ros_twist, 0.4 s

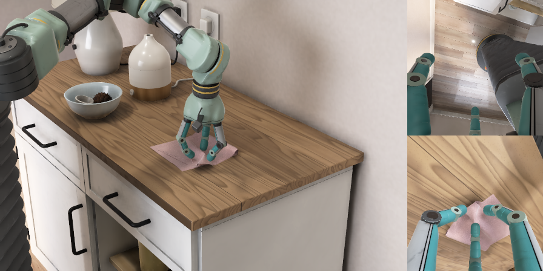R 290 -542 44, 8 7 -99, 51 85 10, 34, tips 0 -25 147, 21 13 147, -21 13 146. L 331 148 298, 0 0 -100, 0 -100 0, 142, tips 0 82 147, 71 -41 147, -71 -41 147. Camera -1073 -762 757, 89 14 -44, 15 -99 0

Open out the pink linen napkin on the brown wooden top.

right_twist: {linear: {x: -0.013, y: 0.008, z: -0.027}, angular: {x: -0.01, y: -0.11, z: 0.52}}
right_gripper: {position: 0.034}
right_thumb: {thumb_x: 0.000, thumb_y: 0.000, thumb_z: 0.000}
right_index: {index_x: 0.000, index_y: 0.000, index_z: 0.000}
right_middle: {middle_x: 0.000, middle_y: 0.000, middle_z: 0.000}
left_twist: {linear: {x: 0.000, y: 0.000, z: 0.000}, angular: {x: 0.00, y: 0.00, z: 0.00}}
left_gripper: {position: 0.142}
left_thumb: {thumb_x: 0.000, thumb_y: 0.000, thumb_z: 0.000}
left_index: {index_x: 0.000, index_y: 0.000, index_z: 0.000}
left_middle: {middle_x: 0.000, middle_y: 0.000, middle_z: 0.000}
